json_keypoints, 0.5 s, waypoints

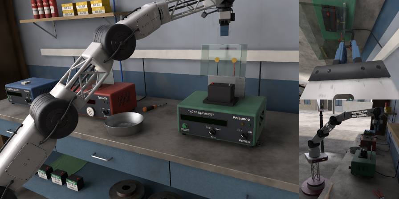R 1067 390 1338, 0 0 -100, 46 89 0, 17. Camera 400 -825 1466, 20 93 -32, 97 -24 -7
{"arm": {"points": [1067.2, 389.9, 1458.2, 1058.9, 373.9, 1338.1, 1076.0, 406.6, 1338.3]}}

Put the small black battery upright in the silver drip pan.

{"arm": {"points": [1028.6, 403.4, 1464.5, 1034.3, 374.1, 1345.9, 1036.0, 421.0, 1343.7]}}
